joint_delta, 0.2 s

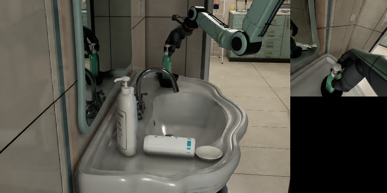R joints 55 20 91 5 -69 28, 505 -508 188, 37 10 -93, 26 -97 0, 46, tips 20 23 149, 31 88 150, 8 88 149, -13 50 76. Torso joints 793. Camera 436 1251 548, 11 -94 -33, -99 -11 0

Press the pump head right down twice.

R500500500500500500501t500500500i500500500m500500500r500499503
